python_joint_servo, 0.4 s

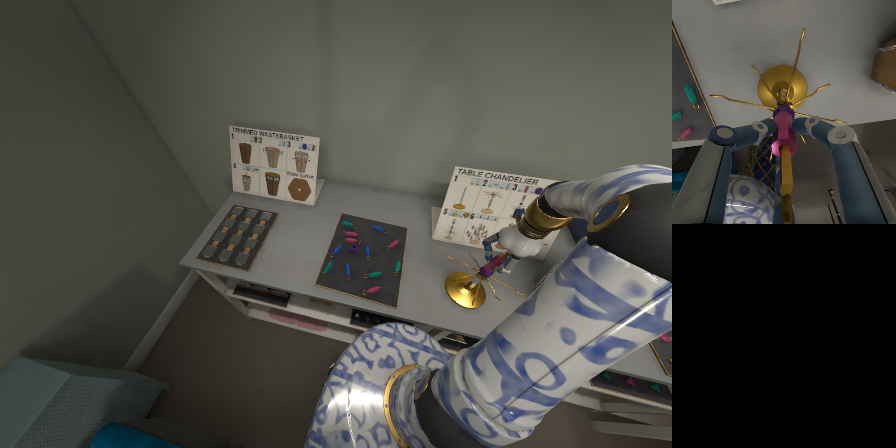R joints 20 21 0 107 -2 52 104, 464 -151 1029, -1 -2 -100, -53 -85 2, 23, tips 0 -19 146, 17 9 146, -18 10 146. Torso joints 591. Base. Head 20 52. Camera 10 177 1608, 58 21 -79, 34 -94 0
arm.servo_j([0.345, 0.370, 0.001, 1.868, -0.029, 0.908, 1.807])
arm.gripper.move(0.023)
arm.move_thumb(0.000, -0.019, 0.146)
arm.move_index(0.017, 0.009, 0.146)
arm.move_middle(-0.018, 0.010, 0.146)
torso.move(0.591)
base.move(0.000, 0.000, 0.000)
head.move(0.348, 0.908)

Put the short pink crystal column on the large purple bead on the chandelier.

arm.servo_j([0.340, 0.324, -0.005, 1.826, -0.025, 0.997, 1.811])
arm.gripper.move(0.039)
arm.move_thumb(0.000, -0.029, 0.146)
arm.move_index(0.025, 0.015, 0.146)
arm.move_middle(-0.026, 0.015, 0.146)
